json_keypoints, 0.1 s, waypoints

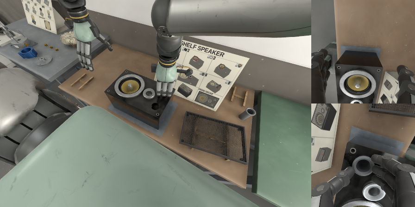R 416 177 180, 1 0 -100, -91 -41 -1, 32, tips 0 -25 145, 23 24 147, 0 24 147, -23 24 147. L 362 494 263, -1 0 -100, 100 6 -1, 126, tips 0 76 145, 23 -74 147, 0 -74 147, -23 -74 146. Base. Camera 112 39 588, 45 27 -85, 52 -85 0
{"right": {"points": [415.3, 177.1, 300.3, 439.8, 187.8, 180.5, 392.5, 166.2, 180.2], "thumb": [0.0, -25.5, 145.1], "index": [23.0, 23.9, 146.5], "middle": [0.0, 24.2, 146.8], "ring": [-23.0, 23.6, 146.8]}, "left": {"points": [363.4, 494.6, 382.8, 435.0, 498.9, 262.0, 289.2, 489.9, 263.6], "thumb": [0.0, 76.2, 144.7], "index": [23.0, -73.9, 147.0], "middle": [0.0, -74.4, 146.8], "ring": [-23.0, -74.1, 146.4]}, "base": [0.0, 0.0, 0.000]}

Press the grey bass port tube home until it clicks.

{"right": {"points": [415.2, 176.3, 299.5, 437.3, 185.9, 179.7, 394.8, 166.5, 179.4], "thumb": [0.0, -23.5, 145.1], "index": [23.0, 22.3, 145.5], "middle": [0.0, 21.6, 145.9], "ring": [-23.0, 21.0, 145.8]}, "left": {"points": [363.3, 494.2, 382.8, 434.9, 498.5, 262.0, 289.1, 489.5, 263.6], "thumb": [0.0, 76.1, 144.7], "index": [23.0, -74.5, 147.0], "middle": [0.0, -74.3, 146.9], "ring": [-23.0, -74.2, 146.2]}, "base": [-0.2, -0.1, 0.000]}
